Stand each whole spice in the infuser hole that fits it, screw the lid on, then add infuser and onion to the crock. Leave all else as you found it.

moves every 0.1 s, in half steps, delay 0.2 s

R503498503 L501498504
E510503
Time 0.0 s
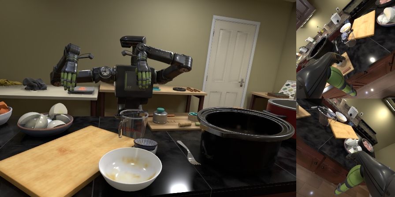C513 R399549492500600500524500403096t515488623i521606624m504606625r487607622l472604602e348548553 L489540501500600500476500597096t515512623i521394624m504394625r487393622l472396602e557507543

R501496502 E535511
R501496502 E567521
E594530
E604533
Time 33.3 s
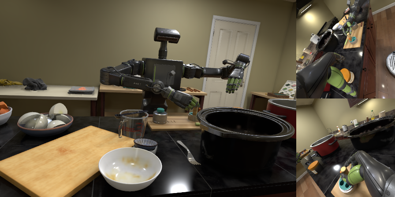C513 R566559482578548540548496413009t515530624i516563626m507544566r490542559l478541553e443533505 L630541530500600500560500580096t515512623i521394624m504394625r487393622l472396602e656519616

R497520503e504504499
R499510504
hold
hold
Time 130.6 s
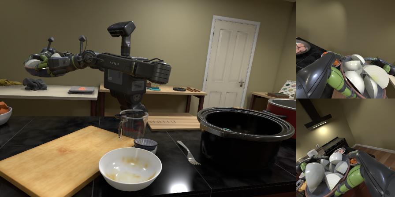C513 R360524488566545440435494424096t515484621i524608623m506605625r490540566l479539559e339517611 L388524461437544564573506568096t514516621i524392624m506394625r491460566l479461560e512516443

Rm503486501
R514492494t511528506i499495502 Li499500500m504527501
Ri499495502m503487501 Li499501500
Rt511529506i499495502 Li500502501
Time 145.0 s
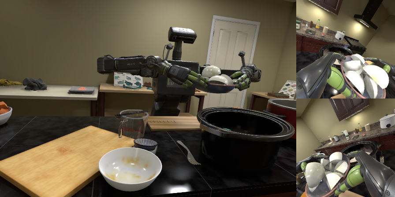C513 R556524453586545525531494405096t515486622i523612622m507607625r490540566l479539559e441517500 L595524462412544480481506598096t514515621i524394624m506393625r491460566l479461560e676516558

Ri499497501 Lt505491503i499503501
Ri499495501 Li499504501
Ri499495501 Li499504501 B502500500
Rt512526505i499493502 Lt506489503i499504501 B504500500
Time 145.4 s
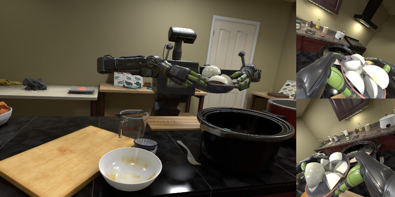C513 R556524453586545525531494405096t516486622i523610622m507606625r490540566l479539559e441517500 L595524462412544480481506598096t513517621i524397625m506394625r491460566l479461560e676516558

Ri499490504m503489501 Li498505501 B505500499
Ri499487504 B506500499
Ri499487504 Lt505489503i499503501m504526501 B507500500
Rt511528505i499487503m503490501 B509500500
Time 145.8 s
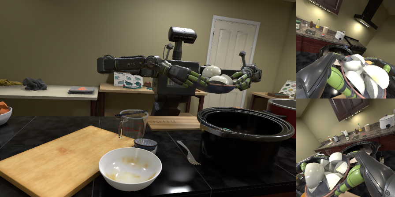C513 R556524451586545525530494405096t515485622i524607624m507605625r490540566l479539559e441517498 L595524460412544480481506598096t514516621i523402626m506394625r491460566l479461560e676516556

Rt512528506i497489503m504491501 Li499502501 B509500499
Li500495499m504526501 B510500499
Lt505490503i501492498m504525501 B510500499
Ri499500500 Li501491498 B510500499
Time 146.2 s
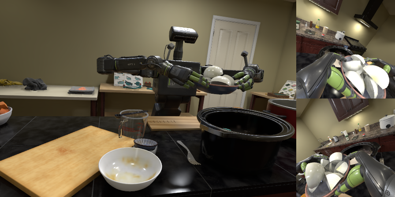C513 R557524447586545525530494405096t514486622i522594627m507606625r490540566l479539559e442517494 L596524456412544480481506598096t513516621i522403627m506394625r491460566l479461560e677516552

Ri500502499 Li501492498 B510500499
Ri500503499 Li500494498m505525501 B509500499
Ri500503499m503490502 Lt506491502i500495498 B508500499
Ri500502500 B508499499
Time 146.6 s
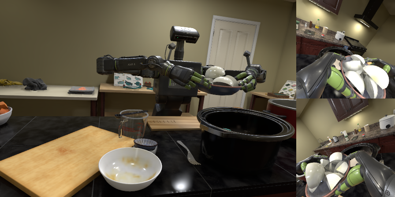C513 R558524442586545525530495405096t514486622i522594627m507606625r490540566l479539559e443517491 L597524452412544481481506598096t513516621i524394624m506394625r491460566l479461560e678516547

B507499500
Rt513526505i500502500 Lt505493502i499499500 B505500500
Ri500504499 Li499500500 B504500500
Ri501505499 Lt505493501m504526500
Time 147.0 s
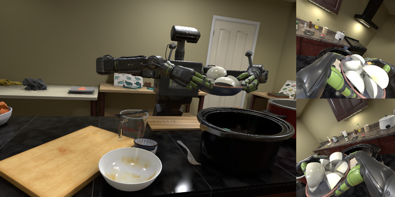C513 R558524439586545525530495405096t514487623i523596627m507607625r490540566l479539559e443517488 L597524449412544481481506598096t513515621i524392623m507393625r491460566l479461560e679516544

Rt514525504i501505498
Rm502488501 Li499502501
Ri500503498
Ri499503499 Lt505493502i499503501
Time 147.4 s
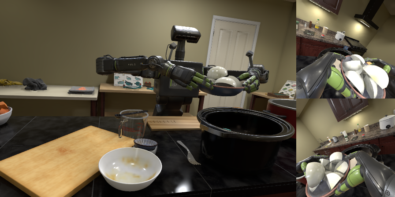C513 R558524439586545525530494405096t515487623i524599626m507607625r490540566l479539559e443517487 L597524448412544481481506598096t513515621i524392623m506393625r491460566l479461560e679516544

Ri499501500
Rt513526505i499500501 Li499502501
Ri499498501 Lt505491502
Rm503488502 Lt505491503
